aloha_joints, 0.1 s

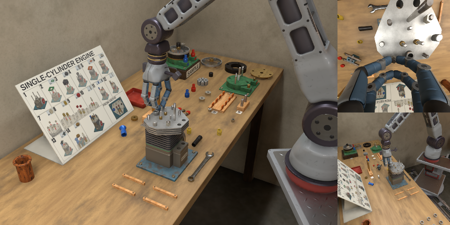R joints 30 24 107 5 49 -86, 742 -250 185, 4 5 -100, 61 79 6, 6, tips 19 -10 143, 18 11 144, -18 4 142, -18 -5 142. Torso joints 399. Base. Camera 752 757 761, -4 -85 -52, -100 5 0
[0.532, 0.414, 1.867, 0.083, 0.858, -1.503, 0.04, 0.019, -0.010, 0.143, 0.018, 0.011, 0.144, -0.018, 0.004, 0.142, -0.018, -0.005, 0.142, 0.399, 0.000, 0.000, 0.000]

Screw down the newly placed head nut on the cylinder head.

[0.517, 0.408, 1.872, 0.004, 0.862, -0.956, 0.00, 0.019, 0.025, 0.117, 0.018, -0.040, 0.097, -0.018, -0.043, 0.096, -0.018, 0.041, 0.097, 0.399, 0.000, 0.000, 0.000]
